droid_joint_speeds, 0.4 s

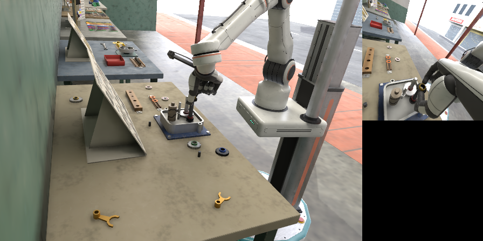R joints -36 24 98 -66 120 125, 480 147 127, 11 -21 -97, -51 -85 13, 16, tips 25 41 155, 25 92 157, 9 65 88, -15 62 78, -32 60 71. Torso joints 463. Base. Camera 725 1117 534, -18 -87 -45, -98 16 9

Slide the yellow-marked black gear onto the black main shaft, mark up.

[0.00, 0.09, 0.03, 0.07, -0.14, 0.12, 0.99, 0.000, 0.000, 0.000, 0.000, 0.000, 0.000, 0.000, 0.000, 0.000, 0.000, 0.000, 0.000, 0.000, 0.000, 0.000, 0.000, 0.000, 0.000, 0.000]
